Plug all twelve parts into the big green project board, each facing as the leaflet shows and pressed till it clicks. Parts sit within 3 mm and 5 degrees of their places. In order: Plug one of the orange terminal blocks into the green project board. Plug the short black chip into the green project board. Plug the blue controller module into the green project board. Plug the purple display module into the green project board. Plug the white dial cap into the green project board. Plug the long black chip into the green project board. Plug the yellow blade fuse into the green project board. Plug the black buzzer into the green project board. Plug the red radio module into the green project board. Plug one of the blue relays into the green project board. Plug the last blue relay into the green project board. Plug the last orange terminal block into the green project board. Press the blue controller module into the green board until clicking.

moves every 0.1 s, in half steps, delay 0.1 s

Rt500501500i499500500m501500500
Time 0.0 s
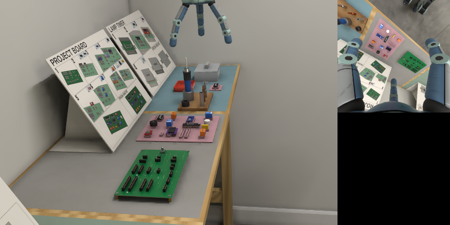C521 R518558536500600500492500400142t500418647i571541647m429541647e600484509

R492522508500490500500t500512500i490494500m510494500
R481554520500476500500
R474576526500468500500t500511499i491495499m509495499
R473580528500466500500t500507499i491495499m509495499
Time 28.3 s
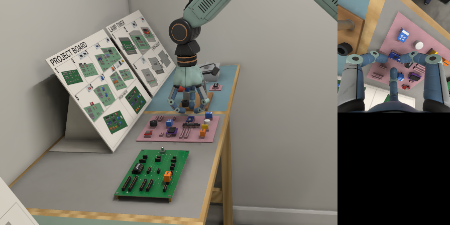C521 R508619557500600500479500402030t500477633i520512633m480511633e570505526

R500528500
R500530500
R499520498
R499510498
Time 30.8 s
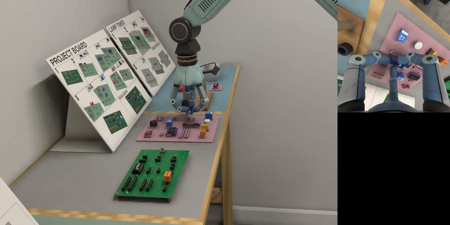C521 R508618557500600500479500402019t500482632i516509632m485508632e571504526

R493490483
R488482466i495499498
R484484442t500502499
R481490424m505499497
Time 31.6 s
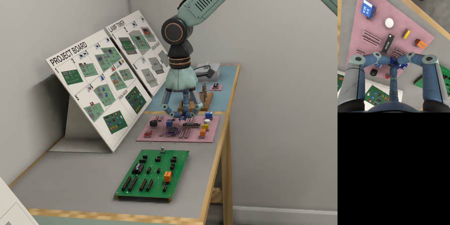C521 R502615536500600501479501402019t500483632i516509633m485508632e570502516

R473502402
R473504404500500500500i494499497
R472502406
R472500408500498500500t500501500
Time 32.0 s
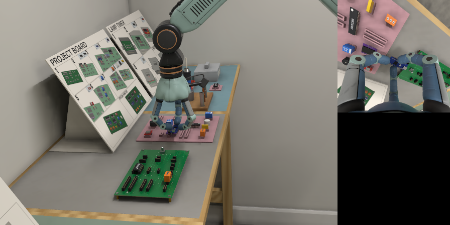C521 R495615512500600502479502402019t500483632i516509632m485508632e566504506

R472500406
R470502407500500500500
R470502407
R472500406
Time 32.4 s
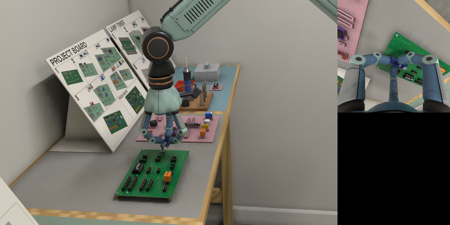C521 R490615495501600502479503402019t500483632i516509632m485508632e563508499

R472498406m506499497
R470500409
R473504416500500500500
R478508429
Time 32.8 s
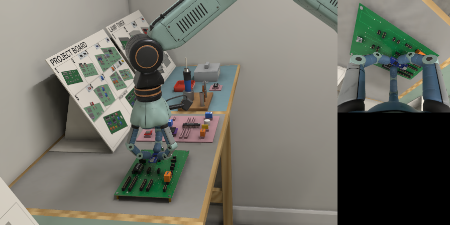C521 R483615474501600503479503402019t500483632i516509632m485508632e559514490

R485510448
R491514467
R495518483
R498518492
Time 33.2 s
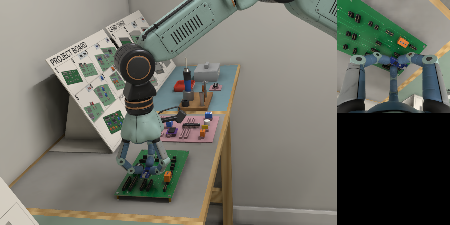C521 R480618462501600503479503402019t500483632i516509632m485508632e555521484

R501512498
R502506499
hold
hold
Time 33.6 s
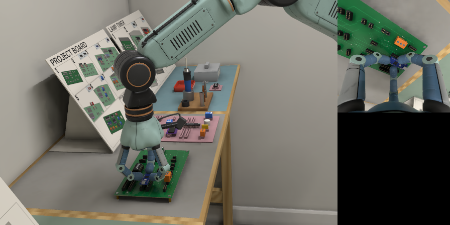C521 R480620461501600503479503402019t500483632i516509632m485508632e555522484

hold
R498500501500498500500t500502498i496498497m505498497
hold
Rt500502499
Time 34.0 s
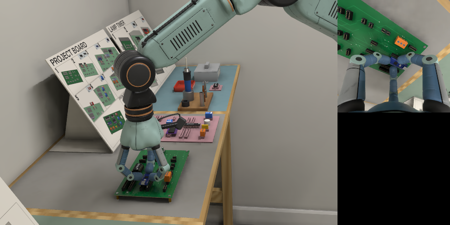C521 R479620461501600503480503402019t500483632i516509632m485508632e555522484

R500500500498500501500t500501500i496498498m504499498
R500502500
hold
R500502500
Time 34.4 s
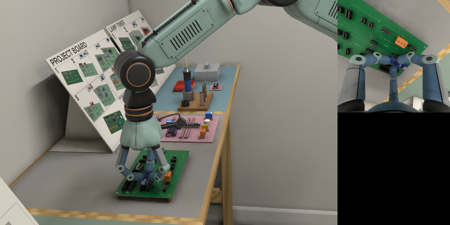C521 R479620461501600502480502402019t500483632i516508632m485508632e555522484

hold
Rt500502499
Ri495499498
Rt500501499i496499498m503499498
Ri499500500m501500500
Rt500499500i501500500m499501500
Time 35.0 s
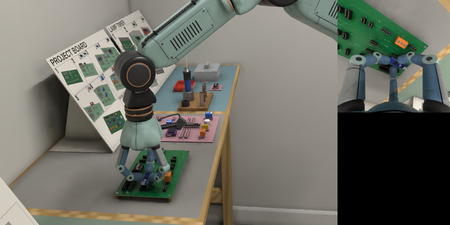C521 R479620461501600502480502402019t500483632i516508632m485508632e555522484

Rt500496500i503502500m497502500
Rt500495500i504502500m496502500
Rt500495500m496502500
Ri502502500m497502500
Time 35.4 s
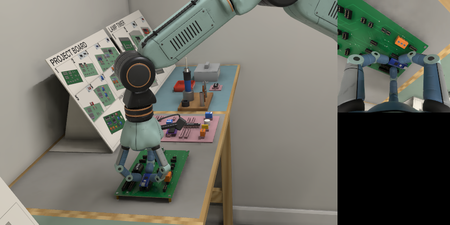C521 R479620461501600502480502402026t500479632i518510632m482510632e555522484

Rt500499501
R500498500
R500488500m500501500
R500476500
R500478500498500501500
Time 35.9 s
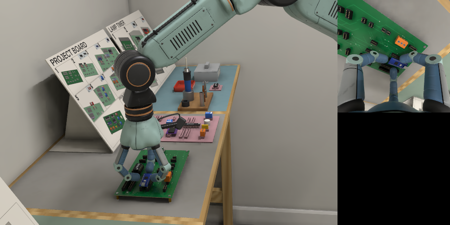C521 R479619461501600502480502402030t500477633i520511632m480511632e555521484

R500486500
R500494500498500501500
hold
hold
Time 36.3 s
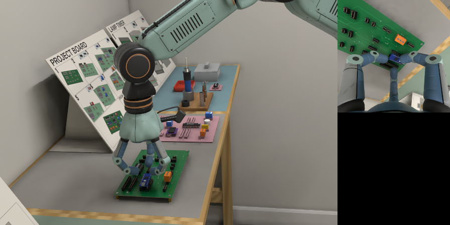C521 R479616461500600500480500402030t500477633i520511632m480512632e556520484

R498502492t500505500i496498500m504498500
R498502484
R498502486t500505500m504498500
R498504492498500501500t500504500i496498500m504497500
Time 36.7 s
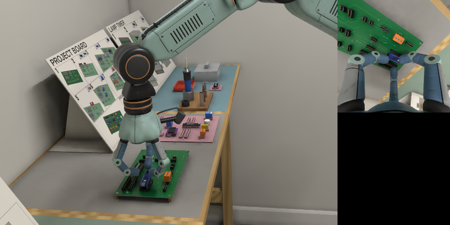C521 R479616459500600500480500402023t500482633i517510632m483510632e555521483

R499508498t500504500i496498500m504497500
R500510500i496498500m504497500
R500514500t500504500i496497500m504498500
R499518498t500504500i496497500m504498500
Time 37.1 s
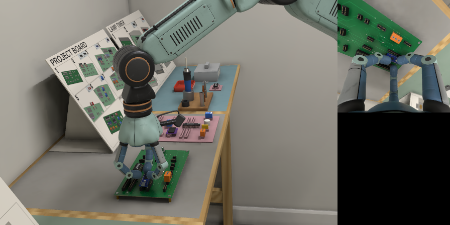C521 R479618459500600500480500402014t500485633i513508632m487507633e555521483

R502522499t500504500i496497500m504498500
R502522499t500505500i496498500m504498500
R502522499i496498500m504498500
R500522500t500504501i500501501m500501501
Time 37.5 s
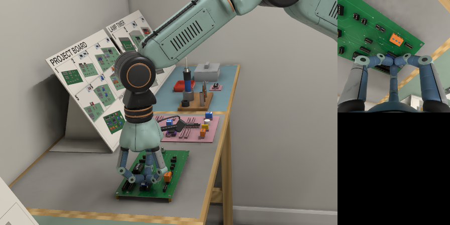C521 R479620459499600499480499402005t500490632i510505632m491505632e554522483

R500514500t500504501
R500506500t500503497i494498496m506498496
R499502498t500507494i488494491m512494491
Rt500510491i483491486m517491486
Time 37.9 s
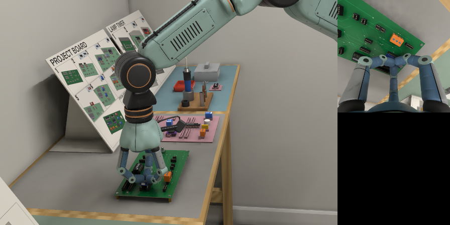C521 R479621459500600499480499402002t500495631i510505632m491505632e554522483

R500500500t500509492
Ri482492486m517492486
Rt500509493
hold
Rt500507494i486494490m513494490
Rt500502498i495498497m505498497
R501498502t500499500i501500500m499500500
R501494502t500497500i503502500m497502500
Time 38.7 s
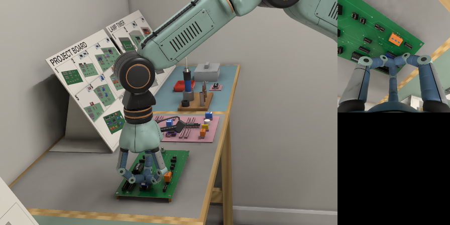C521 R479621458500600499480499402000t500496631i510503632m491503631e554522483

R500486500t500487502i510506500m490506500
R500474500t500486501i509507501m491506501
R501468502500498500500t500486501m493506501
R504478515502492499500
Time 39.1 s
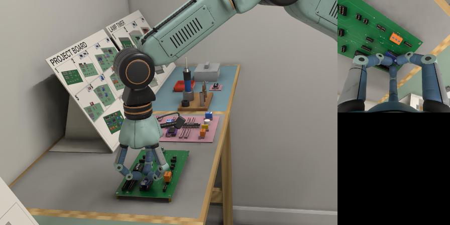C521 R479617459500600499480499402022t500483632i518509632m483509632e556520484

R508492535502486499500m498502500
R510498557500476500500i501501500
R515500575500468500500
R519498584500464500500
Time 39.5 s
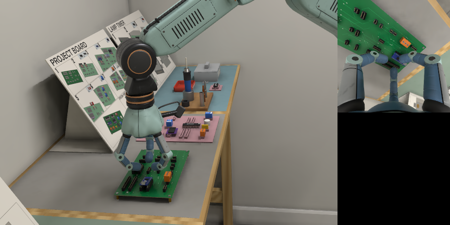C521 R480615466500600500491500400029t500477632i519511633m480511632e557517487

R521500590500460500500
R519500592500458500500
R515502591502460499500
R515502591502460499500
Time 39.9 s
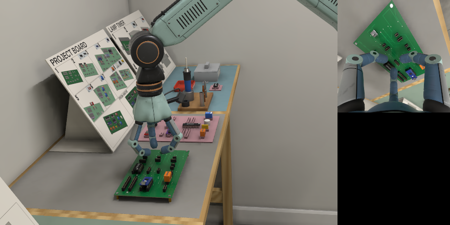C521 R484615485499600499520499402030t500477632i520511633m480512632e561511496

R517502591500460500500
R519500592500460500500
R518500593502458499500
R515500591502458499500
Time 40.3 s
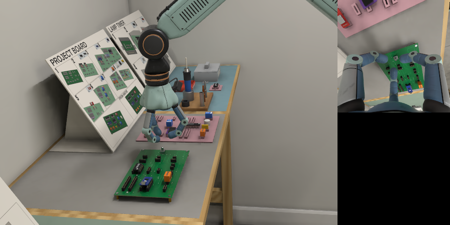C521 R489615508500600499552500415030t500477632i520511633m480512632e564507507

R514500587502460499500
R516504581502464499500
R515508569500472500500
R510510551500484500500
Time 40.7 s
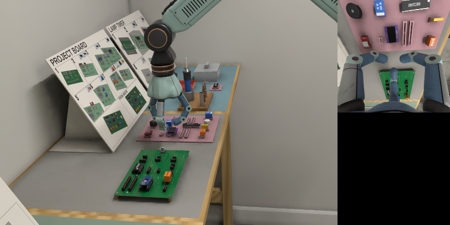C521 R492615524500600500572500431030t500477632i520511633m480512632e565507512

R506510536
R503510520
R501508510
hold
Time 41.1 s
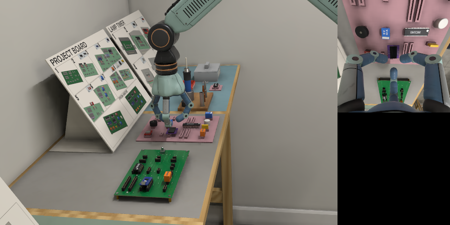C521 R493618533500600499577500436030t500477632i520511633m480512632e564508516

R501502502
R500502500
hold
hold
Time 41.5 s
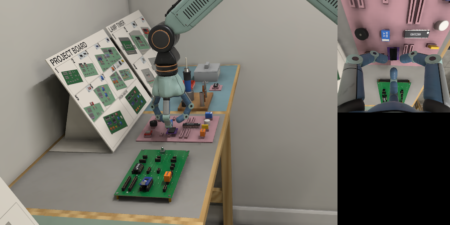C521 R493618533500600500577500436030t500477632i520511633m480512632e564508516

R500500500
R500502500
R501514502500498500500
R501526502
R500526500
R500520500
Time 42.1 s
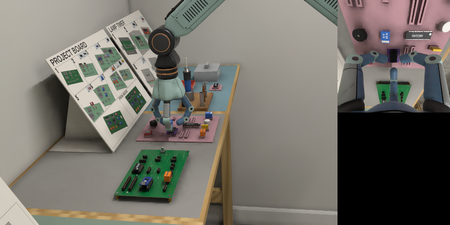C521 R493621533500600500577500437030t500477632i520511633m480512632e563509517

R500512500
hold
hold
hold
